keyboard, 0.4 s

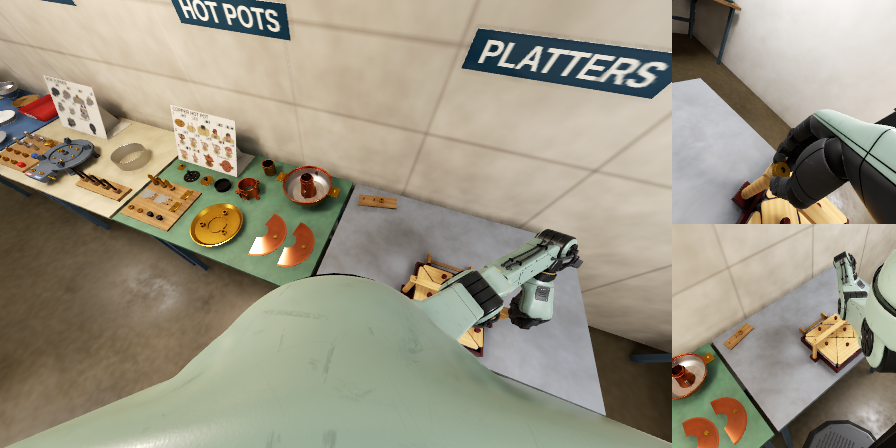R 590 773 152, 0 100 -1, -18 0 -98, 17, tips 20 38 148, 31 75 150, 8 75 149, -13 52 67. Base. Camera 1775, 0 84 54, 100 0 0

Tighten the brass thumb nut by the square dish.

> z5 thumb -2 -21 7 index 3 12 3 middle 0 10 3
